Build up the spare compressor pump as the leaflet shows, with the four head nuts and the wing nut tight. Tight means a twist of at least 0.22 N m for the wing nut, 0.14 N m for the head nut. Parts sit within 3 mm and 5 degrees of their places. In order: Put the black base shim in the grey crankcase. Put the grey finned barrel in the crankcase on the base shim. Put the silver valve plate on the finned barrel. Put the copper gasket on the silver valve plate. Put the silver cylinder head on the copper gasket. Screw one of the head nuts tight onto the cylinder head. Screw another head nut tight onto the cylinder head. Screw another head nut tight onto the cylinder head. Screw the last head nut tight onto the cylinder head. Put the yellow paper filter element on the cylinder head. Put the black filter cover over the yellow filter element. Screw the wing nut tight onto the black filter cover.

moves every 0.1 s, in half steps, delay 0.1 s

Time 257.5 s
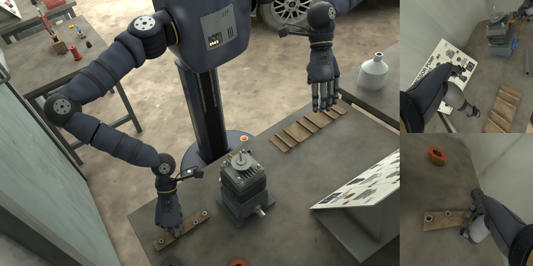C548 R449724351500600500497500400002t518534606i518558608m506545565r490543557l478541552e389626393 L562665420500600500506500600096t515514622i521391623m504391624r487391621l472393600e621619503

R500480500
R500478500
R503476501
R504476502
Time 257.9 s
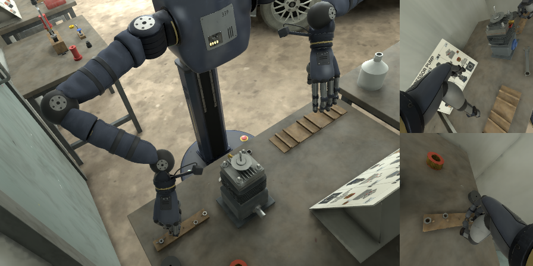C548 R449720351500600500497500400002t518534606i518558608m506545565r490543557l478541552e387625395 L562665420500600500506500600096t515514622i521391623m504391624r487391621l472393600e621619503

R503476501
R503470501500502500500
R504460502500504500500
R505448504500504500500
